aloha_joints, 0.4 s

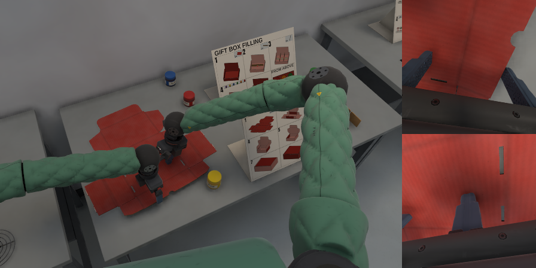R joints 88 39 -122 99 -88 49 -139, 728 -160 15, -5 20 -98, 27 -94 -21, 0. L joints 74 22 -104 106 68 -76 12, 625 -64 31, 2 1 -100, -97 -24 -2, 110. Torso joints 779. Base. Camera 66 -16 1076, 56 -23 -80, -34 -94 4
[1.298, 0.387, -1.817, 1.847, 1.193, -1.322, 0.216, 1.00, 1.538, 0.679, -2.128, 1.731, -1.528, 0.854, -2.429, 0.00, 0.779, 0.000, 0.000, 0.000]

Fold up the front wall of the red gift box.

[1.307, 0.389, -1.809, 1.848, 1.196, -1.329, 0.221, 1.00, 1.516, 0.669, -2.137, 1.716, -1.533, 0.843, -2.435, 0.00, 0.777, 0.000, 0.000, 0.000]
